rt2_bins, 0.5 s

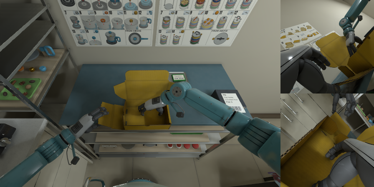R 457 -56 17, 7 0 -100, 5 100 1, 75, tips 15 2 125, 21 90 125, 4 94 126. L 400 171 75, 61 -50 -62, -40 47 -78, 54, tips 15 -12 124, 21 -80 125, 4 -81 125. Base. Head 0 52. Camera 115 0 622, 62 0 -79, 0 -100 0

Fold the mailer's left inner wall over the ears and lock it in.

0 128 128 128 128 128 128 46 128 128 128 128 128 128 128 128 128 129 95 168 129 130 107 118 128 127 128 128 128 128 128 128 128 128 128 128 128 128
